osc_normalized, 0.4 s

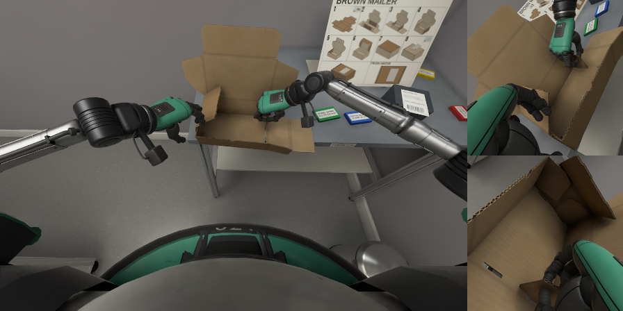R 507 -112 37, 23 -2 -97, 13 99 1, 0, tips 16 35 106, 20 49 107, 7 45 59, -10 43 56, -22 42 51. L 389 120 132, 25 -10 -96, -72 64 -25, 51, tips 15 -14 124, 24 -80 126, 6 -80 125, -9 -40 66, -21 -39 60. Base. Head 0 57. Camera 87 1 515, 50 0 -87, 0 -100 0

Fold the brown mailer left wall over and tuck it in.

[0.000, 0.000, 0.000, 0.000, 0.000, 0.000, 1.00, 0.000, 0.000, 0.000, 0.000, 0.000, 0.000, 0.000, 0.000, 0.000, 0.000, 0.000, 0.000, 0.000, 0.000, 0.000, -0.031, -0.090, -0.085, 0.098, -0.170, -0.386, -0.06, 0.000, 0.000, 0.000, 0.000, 0.000, 0.000, 0.000, 0.000, 0.000, 0.000, 0.000, 0.000, 0.000, 0.000, 0.000, 0.000, 0.000, 0.000, 0.000, 0.000]
